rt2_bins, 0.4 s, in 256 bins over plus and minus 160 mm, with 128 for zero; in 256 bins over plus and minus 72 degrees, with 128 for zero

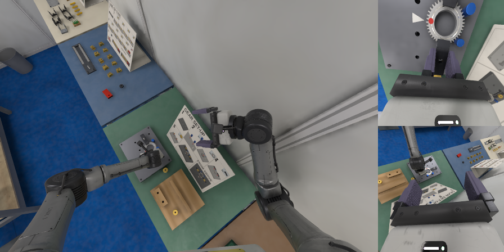R 391 -53 515, 22 85 -47, 85 6 52, 94. L 401 186 81, 29 18 -94, 51 -86 0, 24. Base. Camera 216 -4 990, 36 -3 -93, -8 -100 0

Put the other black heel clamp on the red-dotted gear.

0 128 128 128 128 128 128 0 128 128 115 128 128 128 254 128 128 128
